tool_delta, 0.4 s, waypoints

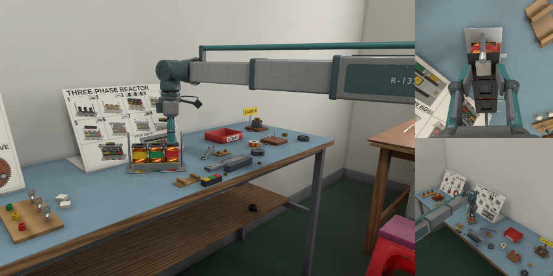R -121 275 1011, 0 100 0, 14 0 -99, 38. Base. Camera 384, 0 26 97, 100 -1 0

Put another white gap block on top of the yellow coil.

R433550478500500506514 B500500500
